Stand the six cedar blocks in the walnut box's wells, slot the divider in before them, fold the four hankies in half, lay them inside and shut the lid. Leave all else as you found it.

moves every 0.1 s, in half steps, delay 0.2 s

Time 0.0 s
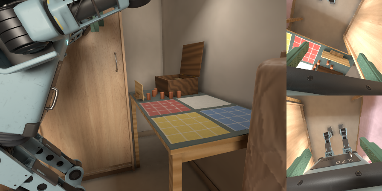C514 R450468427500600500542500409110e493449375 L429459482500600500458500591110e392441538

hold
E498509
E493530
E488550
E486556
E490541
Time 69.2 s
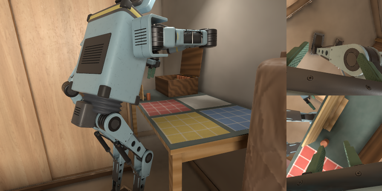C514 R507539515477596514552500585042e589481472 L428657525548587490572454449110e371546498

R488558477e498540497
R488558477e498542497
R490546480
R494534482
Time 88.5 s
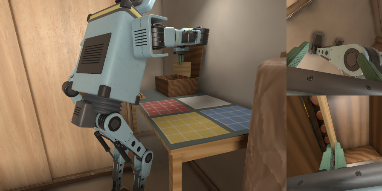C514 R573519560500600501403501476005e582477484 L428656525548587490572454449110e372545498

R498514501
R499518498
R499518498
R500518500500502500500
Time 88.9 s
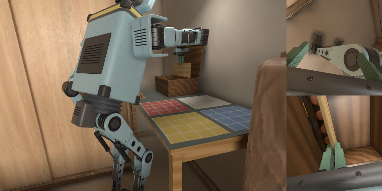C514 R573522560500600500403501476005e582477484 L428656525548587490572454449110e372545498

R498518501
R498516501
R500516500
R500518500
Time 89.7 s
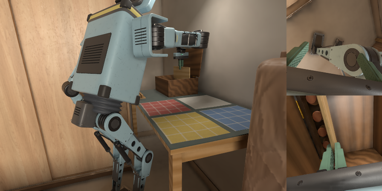C514 R573529560500600500403501476005e582481484 L428656525548587490572454449110e372545498

R499502498
R499504498
R502506499
R502508499
R500510500
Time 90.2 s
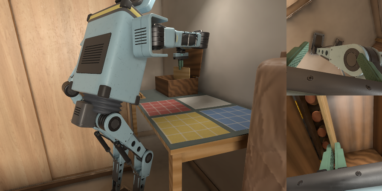C514 R573530560500600500403501476005e582482484 L428656525548587490572454449110e372545498

R500510500500498500500
R500510500
R500508500
R500504500
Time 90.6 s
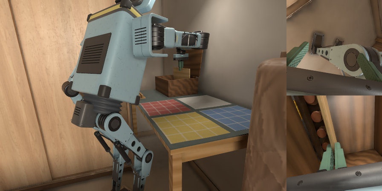C514 R573532560500600500403501476005e582483484 L428656525548587490572454449110e372545498

hold
hold
R499512498
R499524498
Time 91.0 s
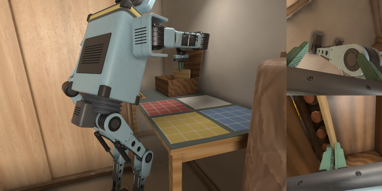C514 R573533560500600500403501476005e582483483 L428656525548587490572454449110e372545498

R500528500
R500526500
R500528500
R498528501
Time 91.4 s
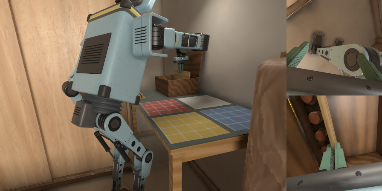C514 R573538560500600500403501476005e583485483 L428656525548587490572454449110e372545498

R500526500
R499526498
R499528498
R500526500
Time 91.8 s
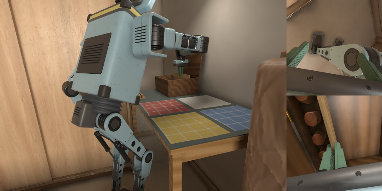C514 R573544560501600500403501476005e582488483 L428656525548587490572454449110e372545498

R500520500
R500512500
R500508500
R500508500
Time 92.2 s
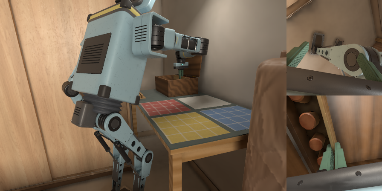C514 R573549560500600500403501476005e582491483 L428656525548587490572454449110e372545498

R498508501
R500508500
hold
hold
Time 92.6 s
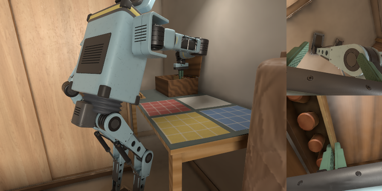C514 R573550560501600501403501476005e582492483 L428656525548587490572454449110e372545498

R499508498500500500515
R499508498500500500508
hold
hold
R500500500
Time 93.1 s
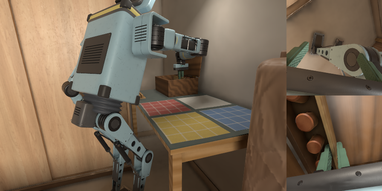C514 R573551560501600500403501476013e582492483 L428657525548587490572454449110e372545498

hold
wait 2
R498478501
R498456501
R498444501
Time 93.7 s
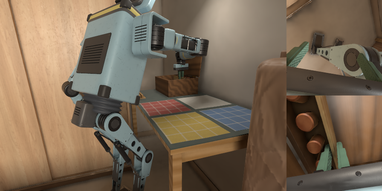C514 R573551560500600500403501476013e582492483 L428656525548587490572454449110e372545498

R498450497500498500527
R497464485497486500500
R494480472496474498500
R495490466498466497500
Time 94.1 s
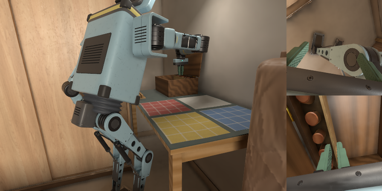C514 R572540560501600501403501474020e582487483 L428656525548587490572454449110e372545498

R496492464498464497500
R496490464495466496500
R494490465495466496500e514484478
R494490465496466498500
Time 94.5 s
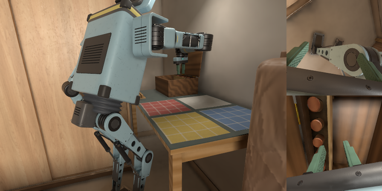C514 R571537552503600499413502451040e585486478 L428656525548587490572454449110e372545498

R494490465496466498500
R494488465495466496500
R497490465495466496500
R497490465496464498500
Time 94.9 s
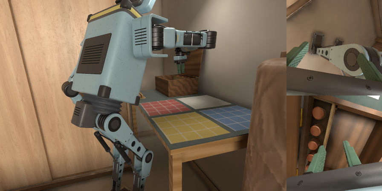C514 R570535545506600497428503431040e588483473 L428656525548587490572454449110e371546498

R495490466496466498500
R494490467498466497500
R494492467496466495500
R495492466495466496500
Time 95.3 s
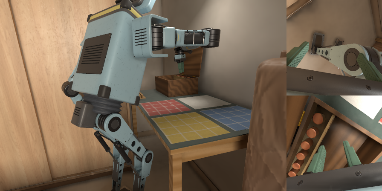C514 R569533537510599497448502414040e590482468 L428656525548587490572454449110e371546498

R495492469496468498500
R498494480497480500500
hold
hold
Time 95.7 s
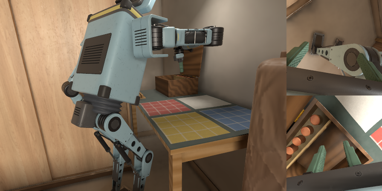C514 R568531530513599497471501404040e592480462 L428656525548587490572454449110e371546498

R500500503500500500500
B499500499
R500500500 B494497493
B485492483
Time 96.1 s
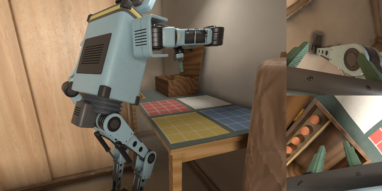C514 R568531530513599497472500404040e592480462 L428656525548587490572454449110e371546498

B475487470
B465483458
B457479448
B450476439
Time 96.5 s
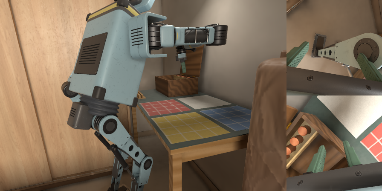C514 R570531515513599496466500406040e590480449 L429657519547587486569454444110e371546496

B444474433
B441472429
B440472428
B440472428
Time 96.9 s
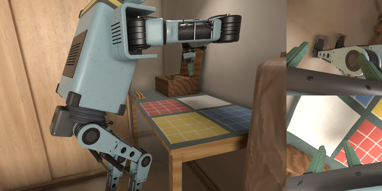C514 R568531469512599494449500414040e578480404 L431657499544587478557454432110e370546488

B442473431
B447475436
B453478443
B461482453
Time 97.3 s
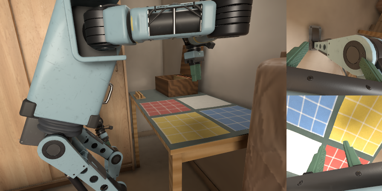C514 R557531418510599492432501427040e552480352 L429656477539587469542454422110e367546479

B470485463
B481490475
B491495488
hold
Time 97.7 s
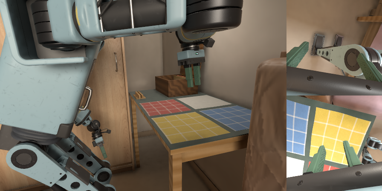C514 R544531389509599490423501436040e528480321 L425656464534587464531454417110e363546473

hold
hold
hold
hold
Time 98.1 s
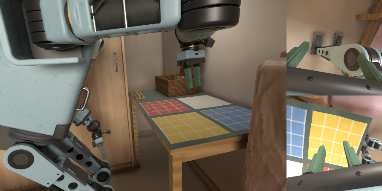C514 R543531387509599490422500437040e524480317 L425657463534587464530454417110e363546472

hold
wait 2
L512494496497498497500
L534480488492496493500
L562462479485492488500e506504508
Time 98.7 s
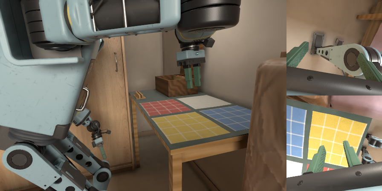C514 R543531387509599490422500437040e524480317 L425656463534587464530454417110e363546472

L589440470477488486500e507504515
L610416458469486481500e510506519
L622388447459486477500e512506519
L627362434452486475500e514506522
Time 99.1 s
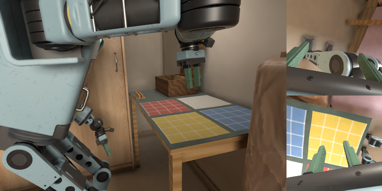C514 R543531387509599490422500437040e524480317 L437649458542580457531443424110e364546474

L623334427443490474500e517508525
L606312421436496476500e517508525
L585292420432502476500e519506526
L560278419429508477500e519506526
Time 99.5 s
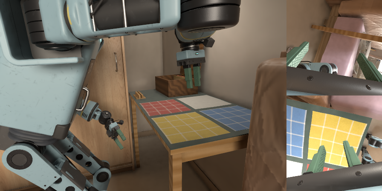C514 R543531387509599490422500437040e524480317 L463620445559553439525416451110e367548478

L532274426430516482500e519506524
L507282439433522485500e518506521
L485296452437524486500e516504520
L470318466443526488500e515504518
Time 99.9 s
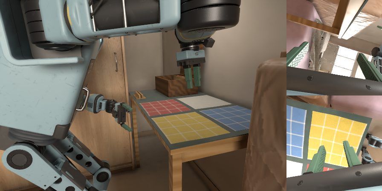C514 R543531387509599490422500437040e524480317 L477574428560508420510401498110e371549484

L461344478452526492500e514504515
L462374487462524493500e511504510
L468408493472520495500e508502507
L478444497482512496500e505500504
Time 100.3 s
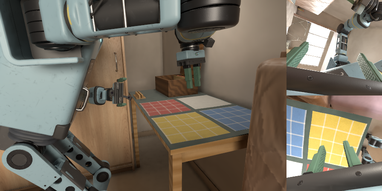C514 R543531387509599490422500437040e524480317 L472535420544470415506407536110e374550489

L489474500490506499500
hold
hold
hold
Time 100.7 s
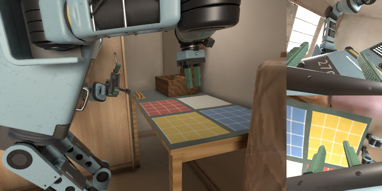C514 R543531387509599490422500437040e524480317 L467521419535457417508413549110e375550490

hold
hold
L504500499
L510498501499498504500
L519498507495496507500e509504505
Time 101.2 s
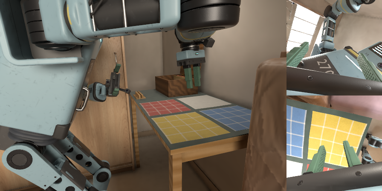C514 R543531387509599490422500437040e524480317 L467521419534456417508413549110e375550490

L530496511492494510500e516506508
L542496515489492513500e525510509
L551496518486492516500e528510510
L560496521485490520500e534512512
